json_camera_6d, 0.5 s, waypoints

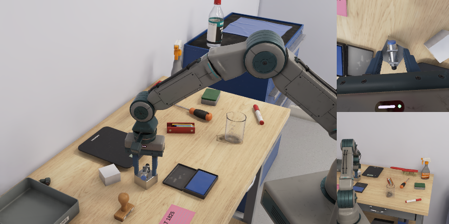R -70 179 1198, -2 87 49, -99 -9 11, 44. Camera 821, 2 -86 -51
{"arm": {"position": [-0.070, 0.179, 1.198], "rotation": [-0.139, 0.487, -0.862, -0.990, -0.086, 0.111], "gripper": 0.044}}

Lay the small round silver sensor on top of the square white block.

{"arm": {"position": [-0.069, 0.148, 1.188], "rotation": [-0.134, 0.351, -0.927, -0.990, -0.086, 0.110], "gripper": 0.044}}
